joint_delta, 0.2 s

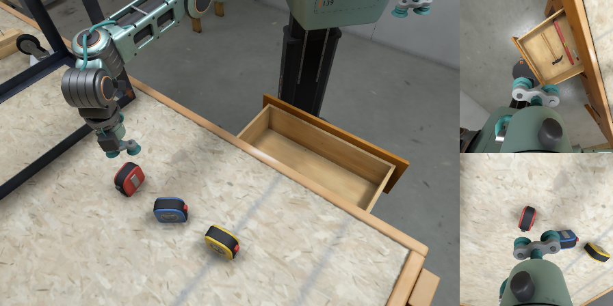R joints 113 39 -21 28 -33 -79 -11, 593 -669 1132, 0 0 -100, 0 100 0, 40. L joints 151 -2 59 86 61 -63 -2, 458 -12 1315, 0 0 -100, 0 -100 0, 40. Torso joints 767. Camera 1046 -447 1685, -60 3 -80, 11 99 -5

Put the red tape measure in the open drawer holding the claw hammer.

R481502481527483550506500 L500500499499500500499500
